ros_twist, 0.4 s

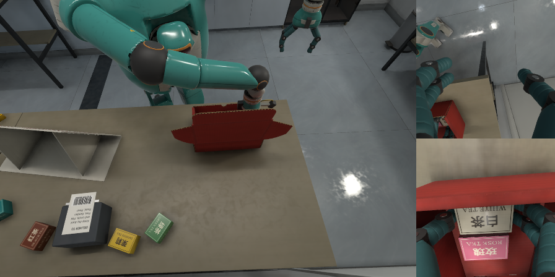R 422 116 831, 0 0 -100, 86 -50 0, 64, tips 0 -42 145, 12 39 147, -12 39 147. L 308 425 972, 0 0 -100, 70 72 0, 88, tips 0 53 145, 12 -52 147, -12 -52 147. Base. Camera 742 -234 1491, -45 25 -86, 53 85 -4

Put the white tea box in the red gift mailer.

right_twist: {linear: {x: 0.000, y: -0.001, z: -0.003}, angular: {x: 0.00, y: 0.00, z: 0.00}}
right_gripper: {position: 0.069}
right_thumb: {thumb_x: 0.000, thumb_y: -0.038, thumb_z: 0.004}
right_index: {index_x: 0.000, index_y: 0.033, index_z: 0.003}
right_middle: {middle_x: 0.000, middle_y: 0.034, middle_z: 0.003}
left_twist: {linear: {x: 0.000, y: 0.000, z: 0.000}, angular: {x: 0.00, y: 0.00, z: 0.00}}
left_gripper: {position: 0.088}
left_thumb: {thumb_x: 0.000, thumb_y: 0.000, thumb_z: 0.000}
left_index: {index_x: 0.000, index_y: 0.000, index_z: 0.000}
left_middle: {middle_x: 0.000, middle_y: 0.000, middle_z: 0.000}
cmd_vel: {linear: {x: 0.000, y: 0.000}, angular: {z: 0.000}}
